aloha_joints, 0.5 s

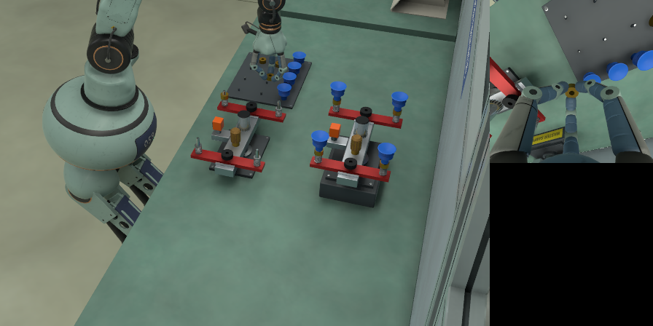R joints -19 8 113 -4 49 -14, 382 132 111, 0 1 -100, 82 57 0, 15, tips 0 -13 146, 13 8 146, -16 8 146. Torso joints 230. Base. Camera 808 -1449 1230, -23 71 -66, 96 30 -1
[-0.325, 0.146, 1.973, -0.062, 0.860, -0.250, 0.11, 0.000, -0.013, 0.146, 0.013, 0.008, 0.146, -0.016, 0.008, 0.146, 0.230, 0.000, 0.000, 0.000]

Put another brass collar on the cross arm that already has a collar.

[-0.075, 0.151, 1.825, -0.016, 0.996, -0.529, 0.00, 0.000, -0.002, 0.140, -0.001, -0.001, 0.138, 0.000, 0.000, 0.137, 0.230, 0.000, 0.000, 0.000]
